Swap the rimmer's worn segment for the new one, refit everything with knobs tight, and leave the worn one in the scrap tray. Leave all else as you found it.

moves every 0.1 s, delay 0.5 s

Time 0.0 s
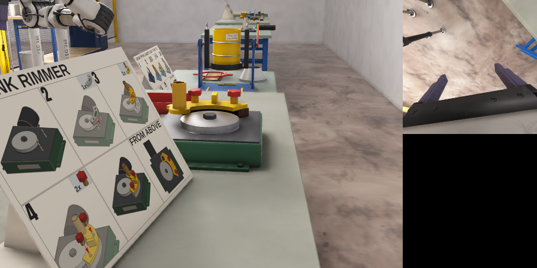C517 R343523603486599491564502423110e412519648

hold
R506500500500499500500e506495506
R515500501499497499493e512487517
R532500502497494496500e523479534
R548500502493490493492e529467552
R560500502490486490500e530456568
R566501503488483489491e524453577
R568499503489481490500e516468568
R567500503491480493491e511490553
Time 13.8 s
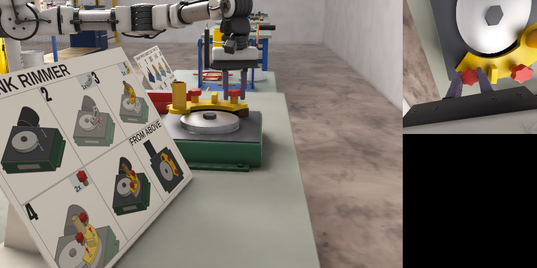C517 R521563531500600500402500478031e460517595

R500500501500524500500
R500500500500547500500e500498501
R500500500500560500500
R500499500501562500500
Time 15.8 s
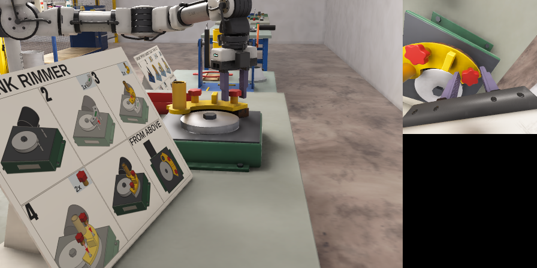C517 R521563531500600500597500523045e460519595

R500500500500562500500
R500500500500562500500
R500500500500562500500
R500500500500558500460
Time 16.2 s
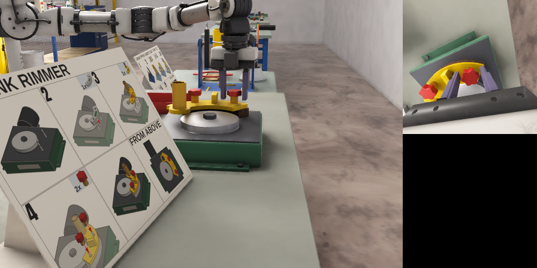C517 R521563531500600500586500449045e460520595

R500500500500537500460
R500500500500515500460
R500500500
R500500500500500500468
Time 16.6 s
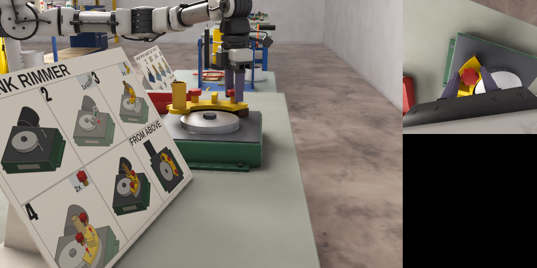C517 R521563531500600500516500401045e460520595

hold
hold
hold
R500500500500476500500
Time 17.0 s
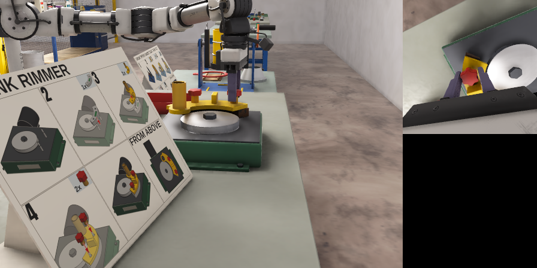C517 R521563531500600500472500404032e460520595

R500500500500452500500
R500500500500439500500e500502499
R500500500500438500500
R500500500499438500500
R500500500499438499500
R500500500499438499500e500504501
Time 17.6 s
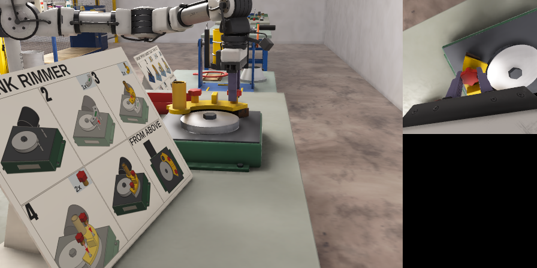C517 R521563531500600500504500400031e460521595

R500500500499438499500
R500500500499438499500
R500500500499438499500e500505500
R500500500499438499500
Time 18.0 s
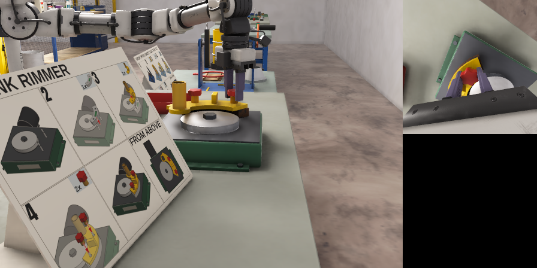C517 R521563531500600500579500438031e459523594

R500500500499438499500
R500500500499438499500e499507501
R499500500500438499500
R499500500500438499500e499504501
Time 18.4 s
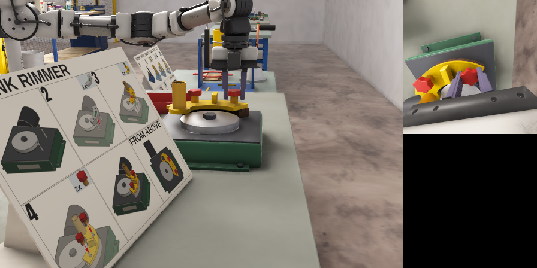C517 R521563531500600500599500510031e459525593

R499500500500438499500e500497503
R499500500500438499500
R499500500500438499500e500502501
R499500500500438499500
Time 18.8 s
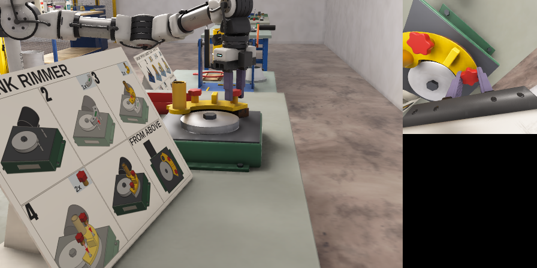C517 R521563531499600500556500583031e459527592

R499500499500438499500e500498502
R499500499500438499500e500496503
R499500499500438499500
R500500499500438499500e499506499
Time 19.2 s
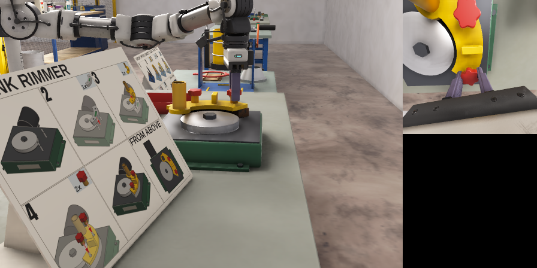C517 R521563531499600500473500596031e459527592

R500500499500442499514
R500500499500462499500
hold
hold
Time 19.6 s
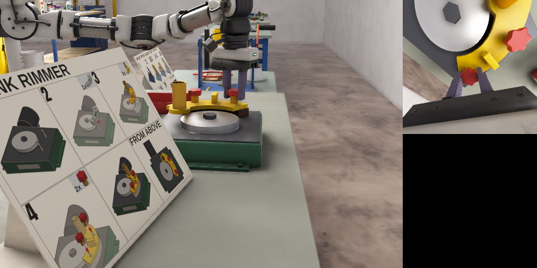C517 R521563531499600500409500541031e459527593

R500500500500504499500
R500500500500524500500e500495503
R500500500500547500500
R500499501501559500500
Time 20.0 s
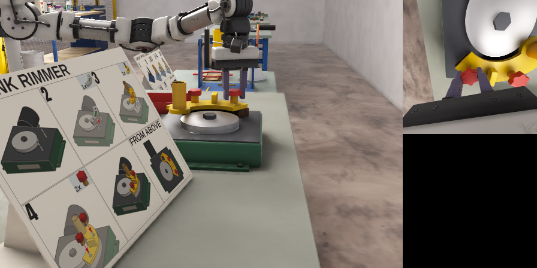C517 R521563531500600500403500476041e459529592

R499500500501562500500e500493504
R500500500500562500500
R501500500500562500500
R500500500501562500500e500494502
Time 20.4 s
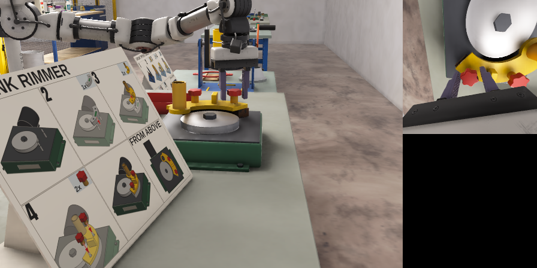C517 R521563531500600500400500497045e459527593

R500500500501562500500
R500500500501562500500
R500500500500562500500e501493502
R500500500500562500500
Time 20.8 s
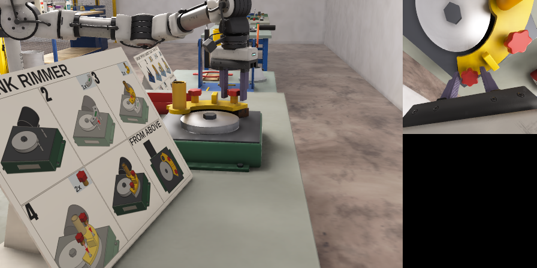C517 R521563531501600500433501574045e459525594

R500500501501561500500
R500500500501562500500
R500500500501562500500e500494501
R500500500500562500500
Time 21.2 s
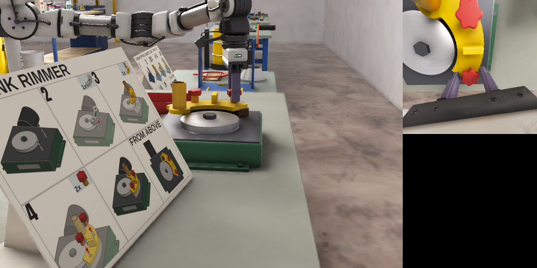C517 R521563531501600500514500599045e459523594

R500500501500562500500
R500501500501562500500e500495501
R500500500501562500500
R500499500501562500500
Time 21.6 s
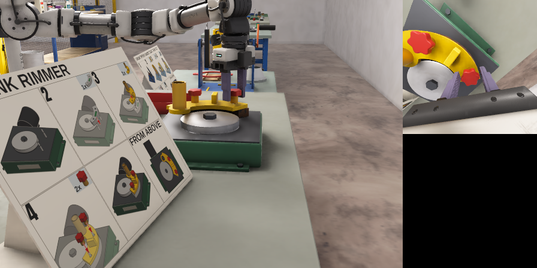C517 R521563531500600500590500543045e459521595

R500499500500562500500
R500500500500562500500
R500500500500562500500e500494502
R500500500500562500500
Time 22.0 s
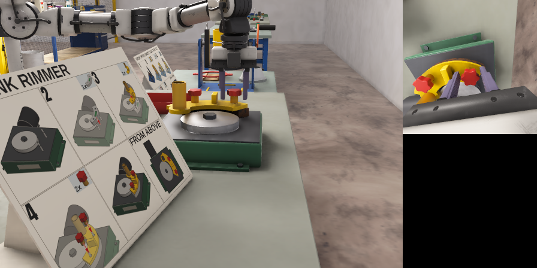C517 R521563531500600500595500469045e460519595

R500500500500558500460
R500501500500537500460
R500500500500515500460
hold
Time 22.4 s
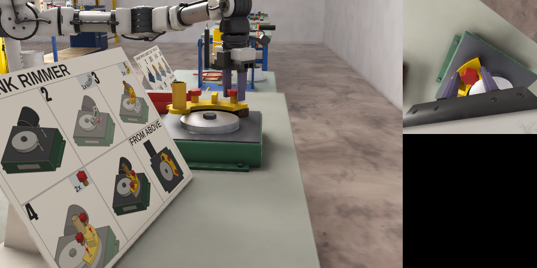C517 R521563531500600500537500407045e460519596

R500500500500500500460
hold
hold
hold
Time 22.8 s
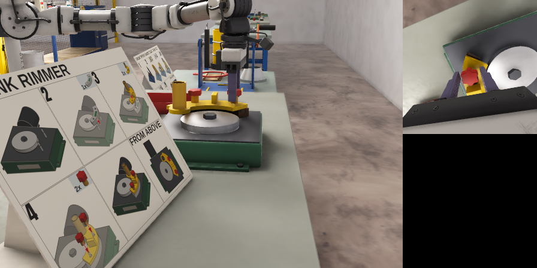C517 R521563531500600500473500404045e459518596

R500500500500476500500e501498499
R500500500500452500500
R500500500500439500500
R500500500500438500500e500502499
R500500500500438500500
